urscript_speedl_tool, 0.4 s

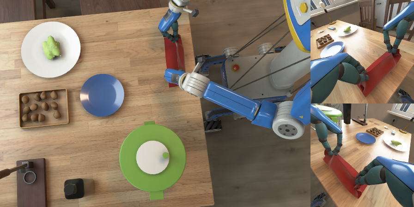R 75 1345 562, 33 90 -29, -90 21 -38, 0, tips 18 41 126, 22 55 127, 4 46 125. L 92 1345 411, 26 90 35, 96 -21 -17, 0, tips 18 -42 125, 21 -57 126, 4 -52 125. Base. Camera 2160, 0 98 21, 100 0 0

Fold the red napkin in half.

speedl(in_tool([-0.039, 0.089, 0.033, 0.46, 0.12, 0.16]), a=5) # right
rq_move(255) # right
set_thumb([-0.001, -0.011, 0.003]) # right
set_index([0.000, 0.006, 0.002]) # right
set_middle([-0.002, 0.003, 0.000]) # right
speedl(in_tool([-0.038, -0.089, 0.032, -0.46, 0.13, -0.16]), a=5) # left
rq_move(255) # left
set_thumb([-0.001, 0.012, 0.005]) # left
set_index([0.001, -0.006, 0.003]) # left
set_middle([-0.001, -0.003, 0.001]) # left
set_base([0.000, 0.000, 0.000])
